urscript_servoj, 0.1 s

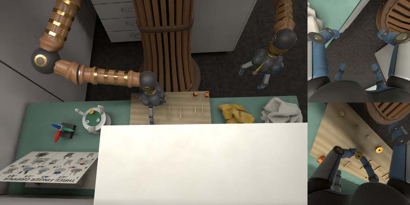R joints 37 71 -117 117 59 -76 4, 486 -62 70, 1 1 -100, 10 100 1, 19, tips 0 -19 178, 116 0 177, 0 20 178, -117 0 176. L joints -59 -55 67 130 50 -97 104, 340 500 109, 0 0 -100, -1 -100 0, 150, tips 0 85 179, 85 0 179, 0 -84 179, -84 0 179. Torso joints 499. Base. Camera 861 50 1125, -33 -10 -94, -1 99 -10
servoj([0.6428, 1.2323, -2.0437, 2.0398, 1.0334, -1.3278, 0.0711]) # right
rq_move(230) # right
set_thumb([0.000, -0.019, 0.178]) # right
set_index([0.116, 0.000, 0.177]) # right
set_middle([0.000, 0.020, 0.178]) # right
set_ring([-0.117, 0.000, 0.176]) # right
servoj([-1.0306, -0.9632, 1.1704, 2.2723, 0.8657, -1.6921, 1.8066]) # left
rq_move(60) # left
set_thumb([0.000, 0.085, 0.179]) # left
set_index([0.085, 0.000, 0.179]) # left
set_middle([0.000, -0.084, 0.179]) # left
set_ring([-0.084, 0.000, 0.179]) # left
set_torso([0.499])
set_base([0.000, 0.000, 0.0000])

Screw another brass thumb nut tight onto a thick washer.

servoj([0.6878, 1.2844, -2.0367, 2.0694, 1.0761, -1.3172, -0.0308]) # right
rq_move(249) # right
set_thumb([0.000, -0.010, 0.173]) # right
set_middle([0.000, 0.005, 0.170]) # right
set_ring([-0.116, 0.000, 0.176]) # right
servoj([-1.0304, -0.9633, 1.1698, 2.2735, 0.8650, -1.6924, 1.8075]) # left
rq_move(59) # left
set_index([0.084, 0.000, 0.179]) # left
set_middle([0.000, -0.085, 0.179]) # left
set_ring([-0.085, 0.000, 0.179]) # left
set_base([0.000, 0.000, -0.0005])
